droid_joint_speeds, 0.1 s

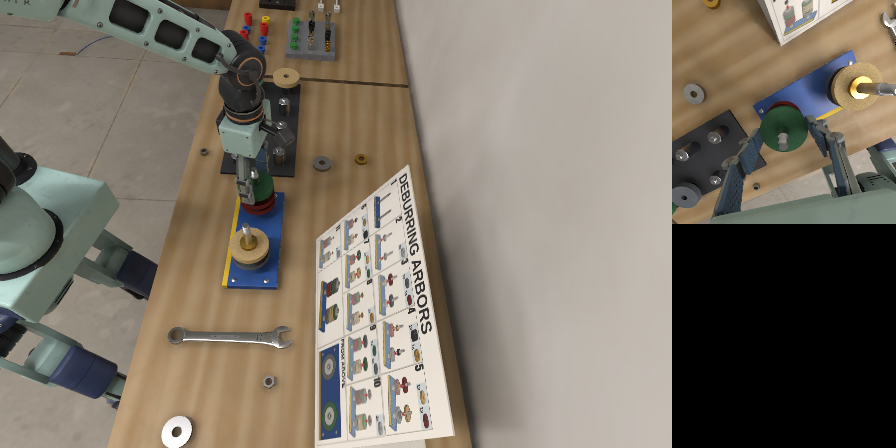R joints -5 23 39 114 -19 49 55, 367 265 122, 1 1 -100, 0 -100 -1, 74. Torso joints 331. Base. Camera 600 -221 758, -6 56 -83, 97 23 9

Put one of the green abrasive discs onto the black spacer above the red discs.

[0.00, 0.00, 0.00, 0.01, 0.00, -0.02, 0.00, 0.34, 0.000, 0.000, 0.000, 0.00]
